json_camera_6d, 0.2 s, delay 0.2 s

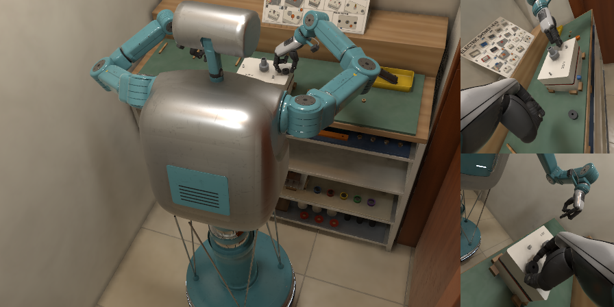R 207 -315 1660, 10 66 74, -98 -5 18, 18, tips 15 24 125, 17 69 125, 7 44 70. L -98 -364 1706, 10 66 74, -87 42 -26, 0, tips 21 -44 80, 17 -48 125, 7 -43 75. Base. Camera 1984, -10 -66 -74
{"right": {"position": [0.207, -0.315, 1.660], "rotation": [-0.156, 0.746, -0.647, -0.982, -0.049, 0.180], "gripper": 0.018, "thumb": [0.015, 0.024, 0.125], "index": [0.017, 0.069, 0.125], "middle": [0.007, 0.044, 0.070]}, "left": {"position": [-0.098, -0.364, 1.706], "rotation": [0.485, 0.620, -0.617, -0.869, 0.424, -0.256], "gripper": 0.000, "thumb": [0.021, -0.044, 0.080], "index": [0.017, -0.048, 0.125], "middle": [0.007, -0.043, 0.075]}, "base": [0.000, 0.000, 0.000]}

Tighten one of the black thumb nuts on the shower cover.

{"right": {"position": [0.207, -0.315, 1.660], "rotation": [-0.156, 0.747, -0.647, -0.982, -0.049, 0.180], "gripper": 0.002, "thumb": [0.002, 0.036, 0.124], "index": [0.029, 0.057, 0.124], "middle": [0.006, 0.044, 0.070]}, "left": {"position": [-0.098, -0.364, 1.706], "rotation": [0.484, 0.620, -0.617, -0.869, 0.424, -0.256], "gripper": 0.000, "thumb": [0.021, -0.045, 0.080], "index": [0.017, -0.048, 0.125], "middle": [0.007, -0.043, 0.075]}, "base": [0.000, 0.000, 0.000]}
